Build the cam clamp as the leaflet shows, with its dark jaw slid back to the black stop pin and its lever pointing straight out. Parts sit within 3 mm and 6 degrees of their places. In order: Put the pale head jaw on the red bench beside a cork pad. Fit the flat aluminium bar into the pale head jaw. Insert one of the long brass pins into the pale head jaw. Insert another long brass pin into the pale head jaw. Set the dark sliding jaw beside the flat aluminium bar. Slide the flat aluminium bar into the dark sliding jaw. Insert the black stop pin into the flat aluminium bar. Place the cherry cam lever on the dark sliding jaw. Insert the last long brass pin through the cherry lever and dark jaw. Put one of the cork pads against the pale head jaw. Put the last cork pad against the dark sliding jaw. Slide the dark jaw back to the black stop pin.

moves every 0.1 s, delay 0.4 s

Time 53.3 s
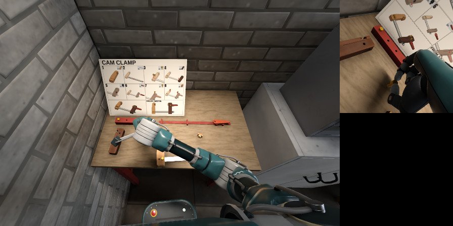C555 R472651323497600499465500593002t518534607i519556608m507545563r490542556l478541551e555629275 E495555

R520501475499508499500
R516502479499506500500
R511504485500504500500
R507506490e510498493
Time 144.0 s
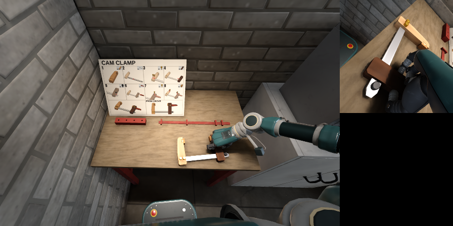C555 R559667315500600500401500489019t517523607i517569608m507544566r490540559l479539554e620568270 E495555

Rt500503499i501495499
Rt500501500i500499500
Rt500499500i500501500
Rt500498500i500502500
Rt500497500i500502500
Rt500497500i500502500
Rt499494501i499507500m500500502r500500502l500500502
Rt499496500m500499505r500500503l500500503
Ri499504499m500500506r500500503
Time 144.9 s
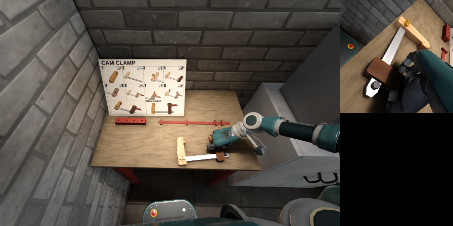C555 R559667315500600500401500489021t517522607i517571608m507544566r490540559l479539554e620568270 E495555

Rm500500505r500500502l500500502
R499497499r500500502l500500502
R500491499m500500502r500500502
R500485499r500500502l500500502
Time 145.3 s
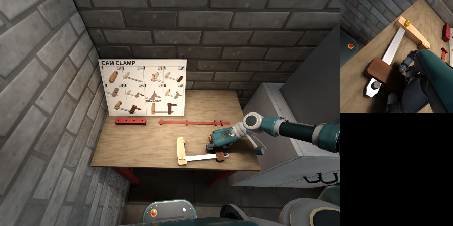C555 R559667314500600500401500489029t516516607i516577608m507544568r491539560l479539555e620568270 E495555

R499479499r500500502
R500472500
R504464502r500501501
R510459503
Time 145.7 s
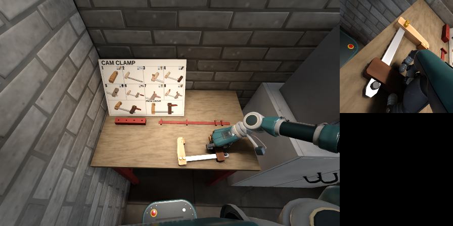C555 R560666314500600500401500489030t516516607i516578607m507544573r491539563l479538558e620568269 E495555

R518457507
R523460510
R526467511
R525474510
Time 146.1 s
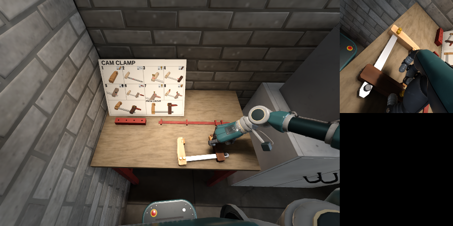C555 R560655315500600500401500489030t516516607i516578607m507544574r491540565l479538559e623563265 E495555

R521479508
R515485506
R507492503
hold
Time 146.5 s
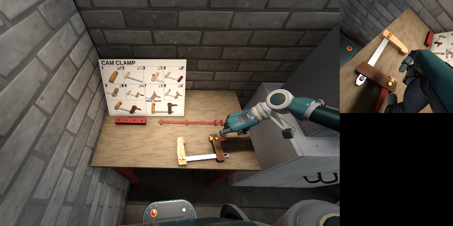C555 R570639319499600500401499489030t516516607i516578607m507544574r491540566l479538559e625558259 E495555

hold
hold
hold
hold
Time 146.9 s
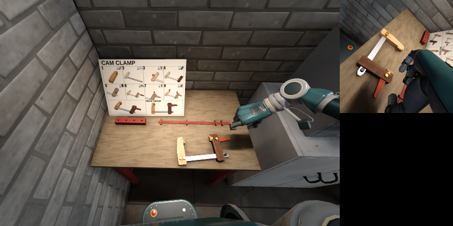C555 R576632322499600500401499489030t516516607i516578607m507544574r491540566l479538559e626557257 E495555

hold
hold
hold
hold
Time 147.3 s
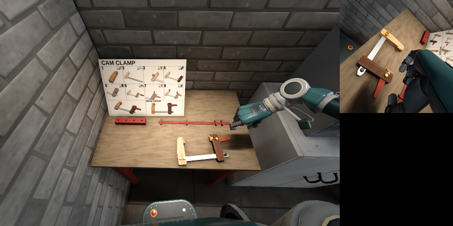C555 R576632322500600500401500489030t516516607i516578607m507544574r491540566l479538559e626557257 E495555

hold
hold
hold
hold
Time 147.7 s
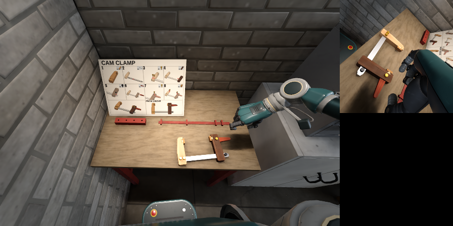C555 R576632322500600500401500489030t516516607i516578607m507544574r491540566l479538559e626557257 E495555

done
